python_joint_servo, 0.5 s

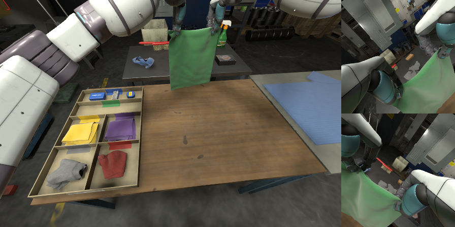R joints 130 51 -96 87 76 -57 32, 901 -284 1188, 14 0 -99, 98 17 14, 1, tips 22 49 152, 29 71 154, 6 70 154. L joints 111 13 -67 78 46 -82 48, 901 -111 1189, 14 0 -99, -97 18 -14, 3, tips 23 -49 151, 29 -73 154, 5 -72 153. Torso joints 459. Base. Head -6 50. Camera 204 -7 1412, 63 -6 -77, -10 -100 0
right.servo_j([2.274, 0.885, -1.683, 1.526, 1.322, -0.989, 0.562])
right.gripper.move(0.001)
right.move_thumb(0.022, 0.049, 0.152)
right.move_index(0.029, 0.071, 0.154)
right.move_middle(0.006, 0.070, 0.154)
left.servo_j([1.938, 0.219, -1.162, 1.363, 0.795, -1.439, 0.836])
left.gripper.move(0.003)
left.move_thumb(0.023, -0.049, 0.151)
left.move_index(0.029, -0.073, 0.154)
left.move_middle(0.005, -0.072, 0.153)
torso.move(0.459)
base.move(0.000, 0.000, 0.000)
head.move(-0.099, 0.881)

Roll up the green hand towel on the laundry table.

right.servo_j([2.271, 0.938, -1.729, 1.628, 1.275, -0.959, 0.636])
right.gripper.move(0.000)
right.move_thumb(0.024, 0.073, 0.142)
right.move_index(0.029, 0.055, 0.148)
right.move_middle(0.007, 0.064, 0.151)
left.servo_j([1.887, 0.255, -1.176, 1.475, 0.762, -1.462, 0.900])
left.gripper.move(0.000)
left.move_thumb(0.024, -0.070, 0.142)
left.move_index(0.029, -0.055, 0.147)
left.move_middle(0.006, -0.065, 0.150)
torso.move(0.456)
